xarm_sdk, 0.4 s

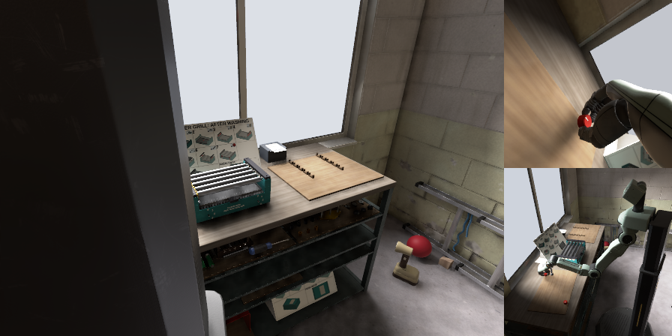R 742 176 44, 17 -37 -92, 91 42 0, 21, tips 19 37 148, 30 79 149, 8 75 150, -14 52 67. Base. Camera -275 -129 633, 88 -16 -44, -18 -98 -1
arm.set_servo_cartesian([742.2, 176.1, 44.5, -179.8, 23.8, 114.9])
arm.set_gripper_position(157)
arm.move_thumb(19.5, 36.9, 148.0)
arm.move_index(30.3, 79.3, 149.2)
arm.move_middle(7.6, 75.2, 149.6)
arm.move_ring(-13.7, 51.8, 67.0)
base.move(0.0, 0.0, 0.0)

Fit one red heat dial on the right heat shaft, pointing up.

arm.set_servo_cartesian([742.3, 176.2, 50.8, -179.8, 23.8, 114.9])
arm.set_gripper_position(46)
arm.move_thumb(18.7, 48.3, 144.9)
arm.move_index(29.7, 76.8, 148.3)
arm.move_middle(8.0, 65.5, 146.4)
arm.move_ring(-13.7, 51.6, 67.2)
